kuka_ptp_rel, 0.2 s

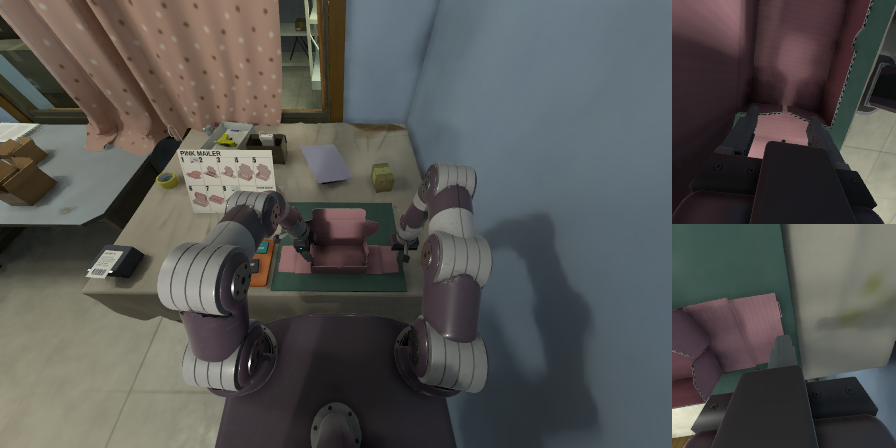R joints 9 59 11 98 -11 12 3, 447 -258 803, 1 -4 -100, -1 -100 4, 0. L joints -6 29 67 56 26 28 -108, 453 102 824, 2 -21 -98, -100 2 -2, 71. Torso joints 754. Base. Head 0 54. Camera 15 -1 1620, 58 0 -81, 0 -100 0

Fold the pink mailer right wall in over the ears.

R: PTP_REL {A1 1.81, A2 2.72, A3 0.22, A4 -2.37, A5 -0.66, A6 -0.65, A7 -1.14}
L: PTP_REL {A1 0.03, A2 -0.03, A3 0.04, A4 0.03, A5 0.06, A6 -0.03, A7 -0.09}
